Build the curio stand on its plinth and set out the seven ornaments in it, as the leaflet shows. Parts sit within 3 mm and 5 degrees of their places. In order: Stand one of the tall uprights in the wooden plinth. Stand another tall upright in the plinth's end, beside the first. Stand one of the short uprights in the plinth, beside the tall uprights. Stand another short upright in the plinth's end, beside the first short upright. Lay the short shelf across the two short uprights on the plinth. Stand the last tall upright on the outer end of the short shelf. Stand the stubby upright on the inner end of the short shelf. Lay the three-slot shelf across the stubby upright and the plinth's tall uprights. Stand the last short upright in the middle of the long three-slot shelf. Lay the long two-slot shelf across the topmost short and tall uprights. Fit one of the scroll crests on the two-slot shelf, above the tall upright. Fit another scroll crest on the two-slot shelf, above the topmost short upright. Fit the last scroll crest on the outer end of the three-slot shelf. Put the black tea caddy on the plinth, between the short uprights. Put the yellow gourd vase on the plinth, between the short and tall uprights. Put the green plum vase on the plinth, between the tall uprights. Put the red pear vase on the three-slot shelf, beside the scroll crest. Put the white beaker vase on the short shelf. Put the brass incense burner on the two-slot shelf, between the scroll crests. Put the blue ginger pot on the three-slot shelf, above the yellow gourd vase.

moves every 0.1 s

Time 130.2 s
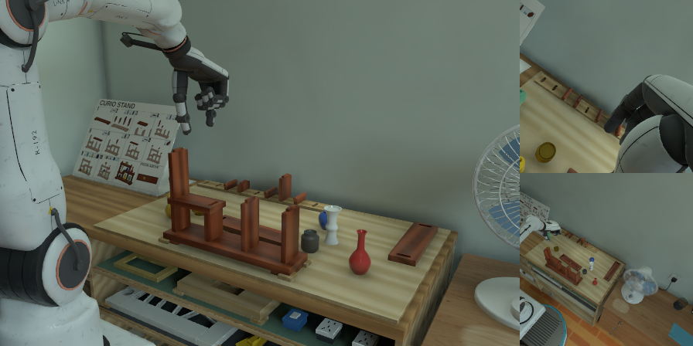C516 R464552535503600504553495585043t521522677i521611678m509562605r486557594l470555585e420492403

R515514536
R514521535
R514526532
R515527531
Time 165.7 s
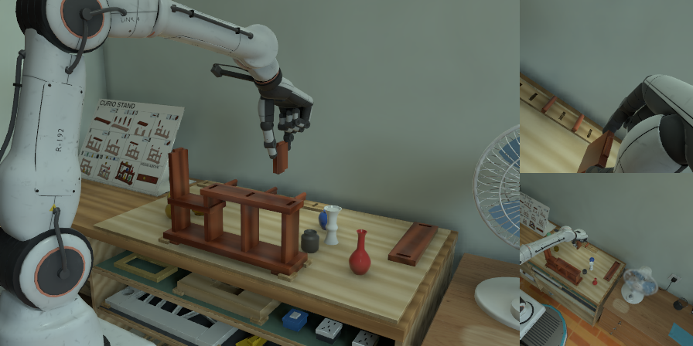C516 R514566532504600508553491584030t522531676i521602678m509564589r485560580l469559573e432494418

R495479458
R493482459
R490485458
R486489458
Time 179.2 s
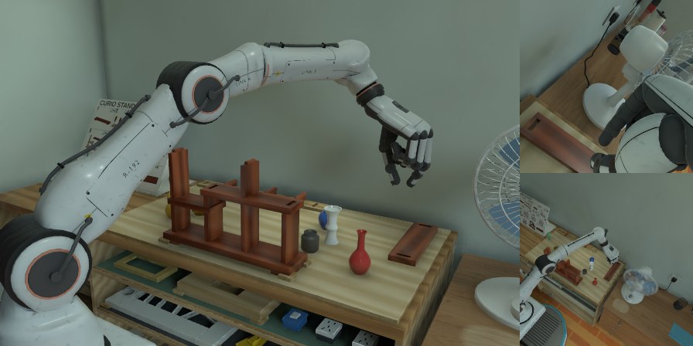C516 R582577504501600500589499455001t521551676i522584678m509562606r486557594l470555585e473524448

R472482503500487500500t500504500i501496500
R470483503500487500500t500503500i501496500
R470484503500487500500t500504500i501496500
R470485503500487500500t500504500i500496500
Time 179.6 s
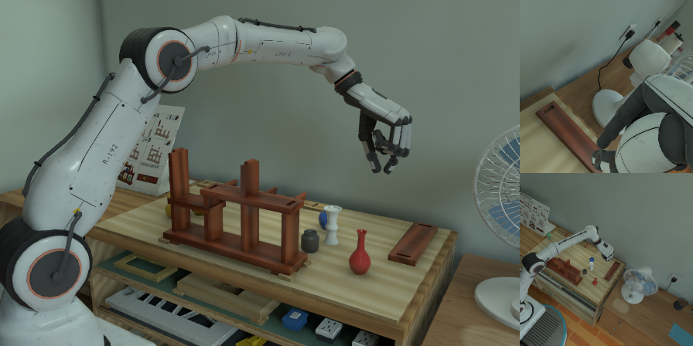C516 R570571505502600500596498473000t522556677i523580678m509562606r486557594l470555585e461510441

R470485503500487501500t500504500i500496500
R470484503500487501500t500503500i500496500
R470484503501486501500i501495500
R469484504501486500500t501512496i502487496m500500498r500500498l500501498
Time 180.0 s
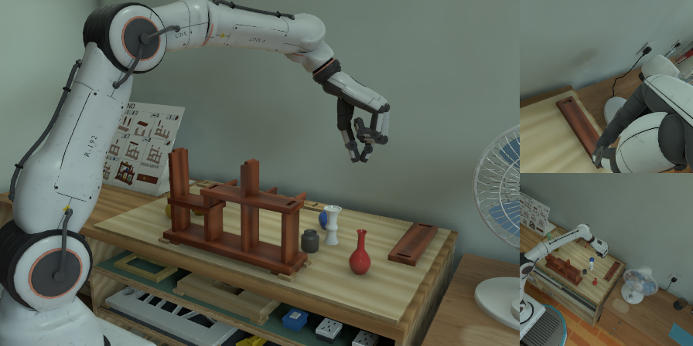C516 R557564507502600500600498494000t522558677i523576679m509562606r486557594l470555585e450502433

R469485504500487500500t502526490i504475489m500499495r500500496l501500496
R470484504500487501500t503535485i506467484r500500496l501501496
R471484504500487501500t504534485m500500495r500500496l501501496
R470483504501487501500i506469485m500500495r500500496l501501496
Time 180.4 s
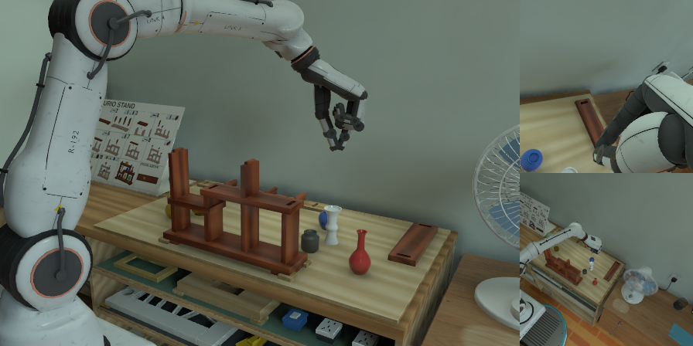C516 R544558509502600500599498514000t521560676i524574678m509562599r486557588l470557580e441497426

R469484503501487501500r500501496
R469486501500487501500m500500496r500501496l500501497
R467488500500486501500m500500496r500501496l500500497
R465491497500486501500m500500496r499501496l500501497
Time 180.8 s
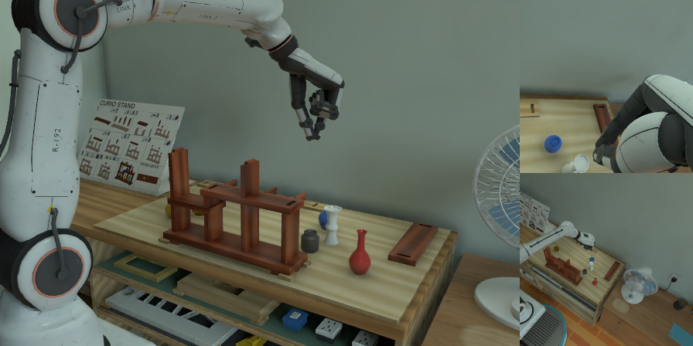C516 R530553510502600500594498534000t521560676i524575678m509562594r486558583l470557575e432494418

R463494494500487501500m500500496r499501496l500501497
R463496492501488501500m500501497r499501497
R462497491501487501500m500501497r500502498l499501498
R461496491500487501500m500502498r500502499
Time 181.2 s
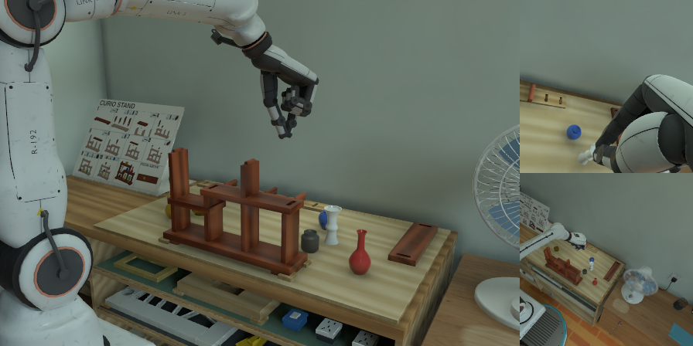C516 R514551507502600501585498552000t521560676i524575678m509563590r486559580l469559572e422492407

R461496492500487501500r500502499
R462496491500487501500
R462497490499487501500
R462497490499487502500
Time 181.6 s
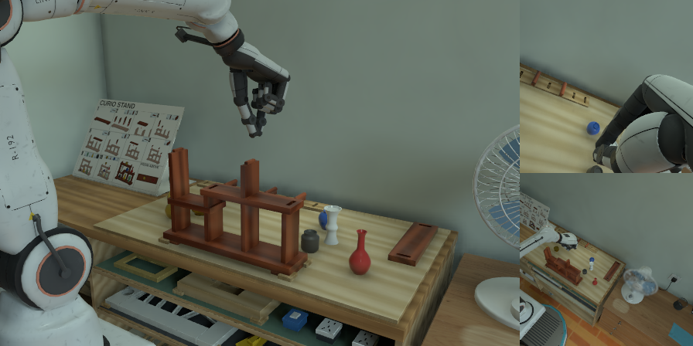C516 R497550503502600501574498567000t521560676i524575678m509564589r486561579l468559572e414493396

R461497491500486502500
R462497491500486502500
R463498491499487501500
R466501492499488501500
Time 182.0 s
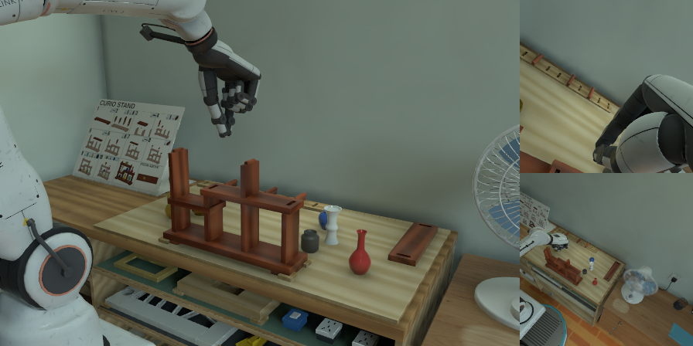C516 R481549499503600501559498581000t521560676i524575678m509564589r486561579l468559572e407495385

R473505493500491502500
R484512495500495502500
R493517497
R498515498
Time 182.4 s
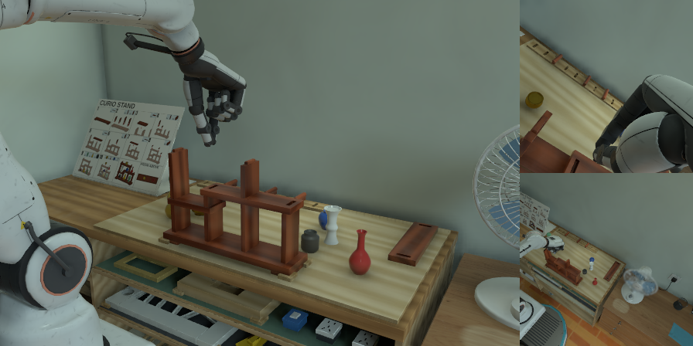C516 R474554497501600501553498585000t521560676i524575678m509564589r486561579l468559572e405497380

R500510499
hold
hold
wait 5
R501500499
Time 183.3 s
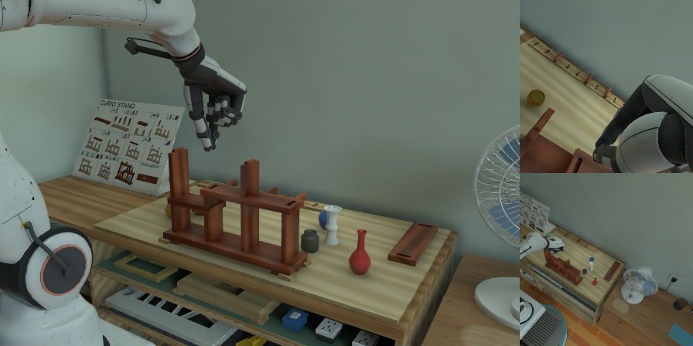C516 R474556497501600501553499585000t521560676i524575678m509564589r486561579l468559572e405497380

hold
hold
R501500500
R504499501500502500500t503526489i505474488m500501498r499502498l501501499
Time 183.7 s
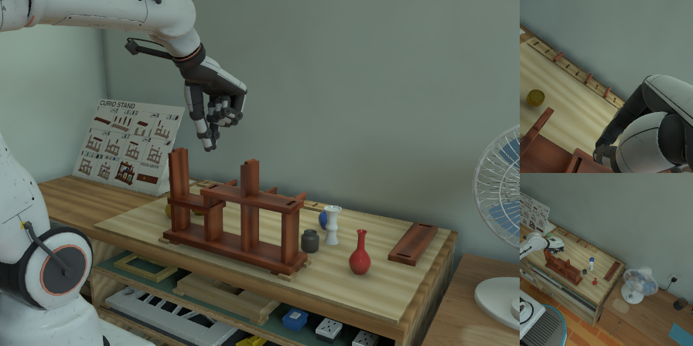C516 R475556497501600501554499584000t521560676i524575678m509564589r486561579l468559572e405497380

R508498502500504500500t503528488i505472487m500500499r499501499l500501500
R515497503500507500500t503521492i504479491m500499503r500499502l501499502
R521496504500510500500t501507497i501492497m500499505r501496508l501498504
R526495505500513500500t500494500i499505500m500496512r500497509l502496510
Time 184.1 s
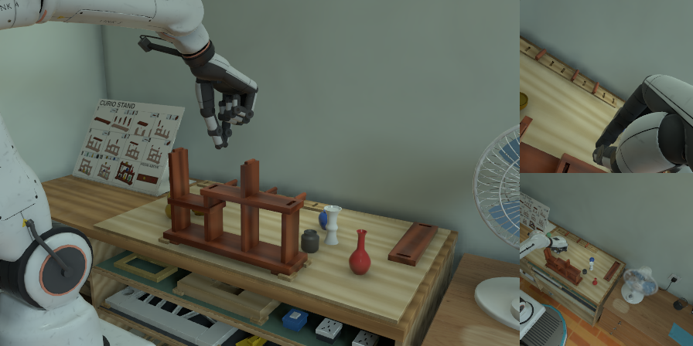C516 R482555499500600501564499577000t521559676i523575678m509563592r486558584l469558575e407496384

R529494505500515500500t500496500i499503500m500498513l501498506
R531494505500516499500t500492500i499507500
R531494505501516499500t500496500i499503500m500502505r500500503l500500502
R532495504501516499500t500494500i499505500m500501502
